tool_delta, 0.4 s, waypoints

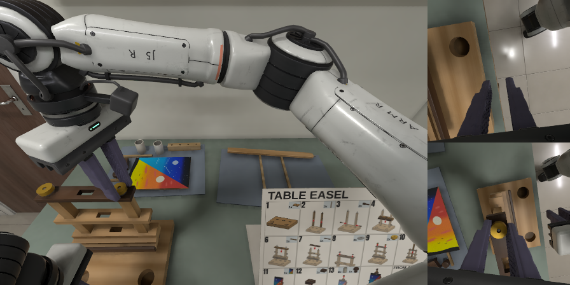R -188 291 210, 0 100 0, -33 0 -94, 25. L -241 477 51, 0 100 0, 0 0 -100, 24. Base. Head -20 40. Camera 1377, 0 64 77, 100 0 0

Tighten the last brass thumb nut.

R500500500500500571496 L500500500500500500500 B500500500 E501500
